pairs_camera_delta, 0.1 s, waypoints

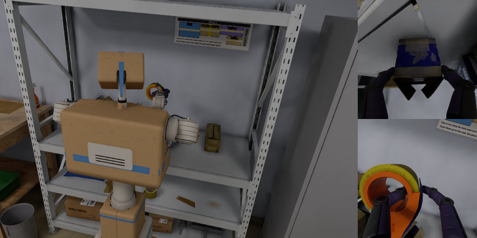R -106 -180 1634, 2 -39 92, 98 -15 -9, 20, tips 0 -22 145, 0 14 146. L -198 158 1689, 39 42 82, -78 -33 53, 95, tips 0 57 146, 0 -54 147. Base. Camera 976, 7 -90 -43

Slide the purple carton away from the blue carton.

R: position x=+0 y=+0 z=+0 rotation rx=+0.0 ry=+0.0 rz=+0.2 grip=-15 thumb thumb_x=+0 thumb_y=+28 thumb_z=-14 index index_x=+0 index_y=-38 index_z=-24 | L: position x=-7 y=+6 z=-13 rotation rx=-0.9 ry=+5.6 rz=+2.6 grip=-14 thumb thumb_x=+0 thumb_y=-23 thumb_z=+0 index index_x=+0 index_y=+34 index_z=-3 | base forward=+0 left=+0 turn_left=-0.1
